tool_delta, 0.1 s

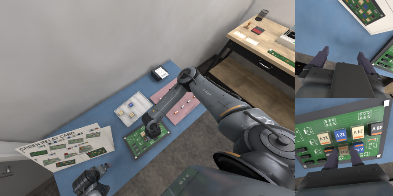R 33 829 95, 0 100 0, 82 0 57, 38. L -268 778 -124, 0 100 0, 68 0 74, 94. Base. Camera 1738, 0 90 43, 100 0 0

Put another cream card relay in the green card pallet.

R524496472499499498500 L500500500 B500500500
